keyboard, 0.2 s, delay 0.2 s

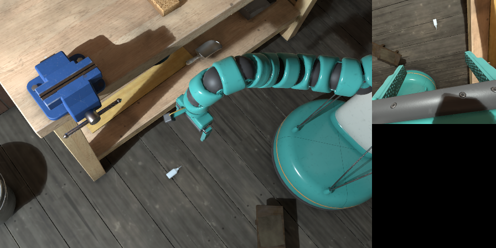R 102 1034 399, 0 100 0, -63 0 77, 110. Camera 1732, 8 93 36, 100 -8 0

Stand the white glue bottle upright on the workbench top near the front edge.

> f15
